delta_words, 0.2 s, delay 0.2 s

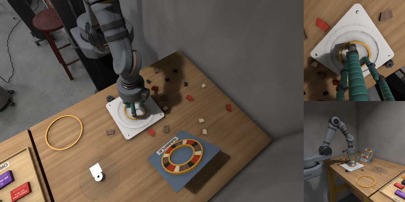R -67 646 294, 0 100 -6, -82 -3 -57, 68. Base. Camera 681, 2 89 46, 100 -2 0

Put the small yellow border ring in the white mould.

R right 1 down 3 away 1 tipaway 4 B500500500
